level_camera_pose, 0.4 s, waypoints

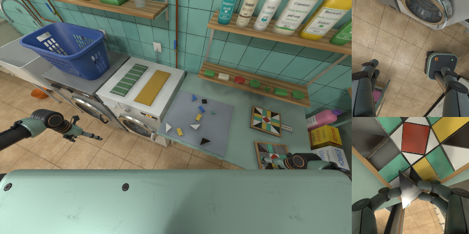R 565 770 88, 0 100 0, 74 0 -67, 28, tips 0 -24 129, 12 21 130, -12 21 130. L -511 643 228, 0 100 0, 100 0 0, 126, tips 0 75 145, 12 -74 147, -12 -74 147. Base. Camera 801, 0 87 50, 100 0 0
R641693272500600500574500433028t500500500i500500500m500500500 L372661307500600500600500500126t500500500i500500500m500500500 B500500500

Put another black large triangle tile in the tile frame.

R643693270500600499562500422014t500503499i500497499m500498500
